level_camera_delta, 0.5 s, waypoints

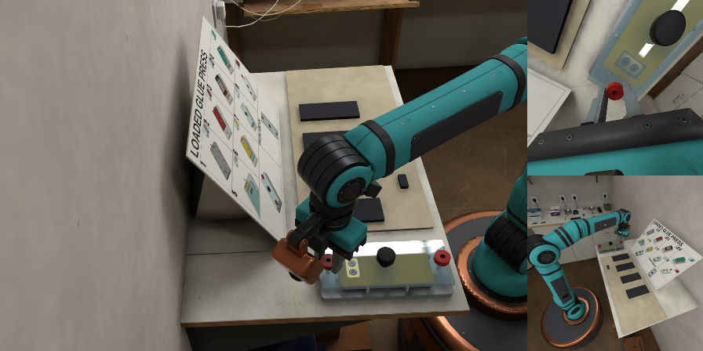R 73 776 527, 0 100 0, 75 0 -67, 26. Camera 832, -4 73 69, 100 5 0

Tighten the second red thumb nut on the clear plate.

R501501501500635500490
